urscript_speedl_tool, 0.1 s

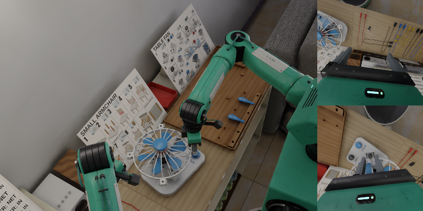R 24 1109 716, 0 100 0, 3 0 -100, 27. L -223 894 420, 0 100 0, -48 0 -88, 110. Base. Camera 1322, -8 76 64, 99 10 0

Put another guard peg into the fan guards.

speedl(in_tool([0.053, -0.099, -0.072, -0.01, 0.01, 0.35]), a=5) # right
rq_move(192) # right
speedl(in_tool([0.001, 0.003, 0.000, 0.00, 0.00, 0.00]), a=5) # left
rq_move(0) # left
set_base([0.000, 0.000, 0.00])
